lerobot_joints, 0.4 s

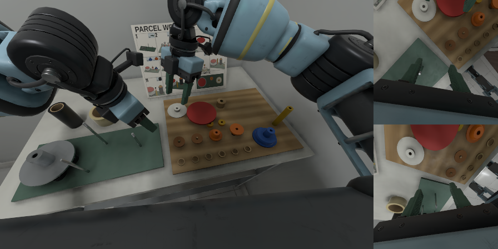R joints 124 14 -78 80 -76 96 -62, 513 2 175, -16 19 -97, -75 -66 0, 61. L joints 125 39 -78 127 -89 87 -141, 425 94 166, 19 -22 -96, -76 -65 0, 60. Torso joints 351. Base. Head -5 54. Camera 205 -6 441, 58 -5 -81, -8 -100 0
{"right_j1.pos": 124.3, "right_j2.pos": 13.6, "right_j3.pos": -78.0, "right_j4.pos": 80.4, "right_j5.pos": -76.0, "right_j6.pos": 96.4, "right_j7.pos": -61.6, "right_grip.pos": 55, "left_j1.pos": 124.7, "left_j2.pos": 39.4, "left_j3.pos": -77.8, "left_j4.pos": 126.6, "left_j5.pos": -89.4, "left_j6.pos": 86.6, "left_j7.pos": -141.5, "left_grip.pos": 55, "t1.pos": 350.6, "forward.pos": 0.0, "left.pos": 0.0, "turn_left.pos": 0.0, "pan.pos": -4.6, "tilt.pos": 54.4}

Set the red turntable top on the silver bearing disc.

{"right_j1.pos": 122.3, "right_j2.pos": 19.4, "right_j3.pos": -78.4, "right_j4.pos": 77.2, "right_j5.pos": -77.7, "right_j6.pos": 97.6, "right_j7.pos": -70.9, "right_grip.pos": 55, "left_j1.pos": 123.0, "left_j2.pos": 29.5, "left_j3.pos": -80.2, "left_j4.pos": 116.6, "left_j5.pos": -94.2, "left_j6.pos": 85.3, "left_j7.pos": -141.9, "left_grip.pos": 55, "t1.pos": 350.5, "forward.pos": 0.0, "left.pos": -0.1, "turn_left.pos": 0.0, "pan.pos": -4.6, "tilt.pos": 54.4}
